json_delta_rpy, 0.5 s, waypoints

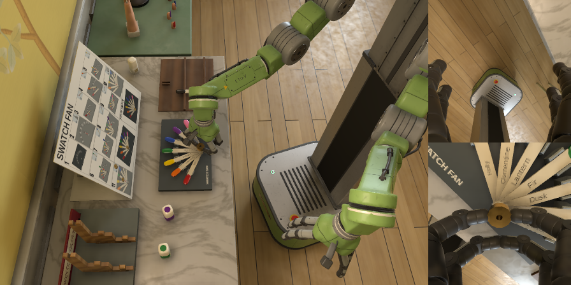R 518 -56 836, 0 0 -100, 57 -82 0, 20, tips 18 -18 130, 18 18 130, -18 6 130, -18 -6 129. L 386 397 1014, 16 -2 -99, 61 -79 12, 126, tips 18 74 147, 18 -74 147, -18 -74 147, -18 74 147. Base. Camera 704 535 1898, -18 -48 -86, -95 32 2

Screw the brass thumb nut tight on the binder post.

{"right": {"position": {"x": -1.6, "y": 3.7, "z": 0.5}, "rotation": {"roll": -0.1, "pitch": 0.1, "yaw": -11.2}, "grip": 0.04, "thumb": {"thumb_x": 0.0, "thumb_y": 7.6, "thumb_z": -3.4}, "index": {"index_x": 0.0, "index_y": -11.7, "index_z": -5.2}, "middle": {"middle_x": 0.0, "middle_y": -9.2, "middle_z": -5.3}, "ring": {"ring_x": 0.0, "ring_y": 9.6, "ring_z": -5.3}}, "left": {"position": {"x": 0.3, "y": -0.9, "z": 0.2}, "rotation": {"roll": 0.0, "pitch": -0.1, "yaw": 0.0}}}
